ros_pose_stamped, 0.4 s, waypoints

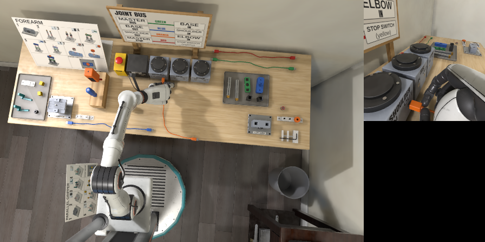R 715 -149 834, 52 -5 -86, 0 -100 5, 0, tips 23 56 153, 27 80 158, 9 62 94, -14 58 83, -30 58 76. Base. Camera 319 -272 2205, 14 1 -99, 5 -100 0
pose: {position: {x: 0.7145, y: -0.1486, z: 0.8339}, orientation: {x: 0.963, y: 0.006, z: 0.267, w: 0.027}}
gripper: {position: 0.0000}
thumb: {thumb_x: 0.0227, thumb_y: 0.0557, thumb_z: 0.1530}
index: {index_x: 0.0274, index_y: 0.0800, index_z: 0.1580}
middle: {middle_x: 0.0092, middle_y: 0.0621, middle_z: 0.0937}
ring: {ring_x: -0.0140, ring_y: 0.0582, ring_z: 0.0834}
little: {little_x: -0.0302, little_y: 0.0579, little_z: 0.0755}
base: {forward: 0.0000, left: 0.0000, turn_left: 0.000}

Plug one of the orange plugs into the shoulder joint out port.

pose: {position: {x: 0.7253, y: -0.1452, z: 0.8355}, orientation: {x: 0.963, y: 0.008, z: 0.267, w: 0.026}}
thumb: {thumb_x: 0.0262, thumb_y: 0.0656, thumb_z: 0.1488}
index: {index_x: 0.0288, index_y: 0.0657, index_z: 0.1499}
middle: {middle_x: 0.0092, middle_y: 0.0626, middle_z: 0.0896}
ring: {ring_x: -0.0143, ring_y: 0.0605, ring_z: 0.0796}
little: {little_x: -0.0303, little_y: 0.0591, little_z: 0.0726}
base: {forward: -0.0001, left: 0.0000, turn_left: 0.000}
